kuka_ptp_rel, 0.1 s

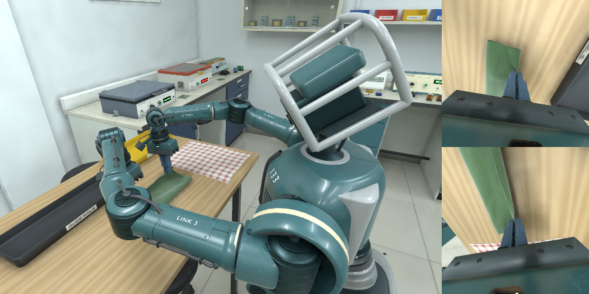R joints 101 17 -99 60 -73 96 -46, 555 -114 58, -14 1 -99, 99 -3 -14, 3. L joints 93 10 -84 52 94 -102 -48, 564 70 55, -14 -2 -99, 99 -3 -13, 3. Torso joints 253. Base. Camera 29 546 578, 37 -81 -46, -91 -42 0

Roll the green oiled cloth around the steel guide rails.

R: PTP_REL {A1 -1.32, A2 -2.13, A3 -0.31, A4 -4.87, A5 -0.54, A6 -0.32, A7 -2.74}
R: GRIP(5.1)
L: PTP_REL {A1 -0.60, A2 -2.53, A3 -0.30, A4 -5.65, A5 -0.86, A6 0.75, A7 -3.26}
L: GRIP(5.8)
